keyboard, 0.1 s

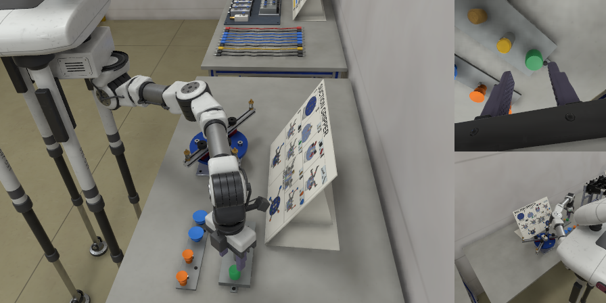R -28 736 509, 0 100 0, 70 0 -72, 46. Base. Camera 820, -3 63 77, 100 5 0

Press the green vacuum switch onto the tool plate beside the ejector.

> d2 f4 s1 x4
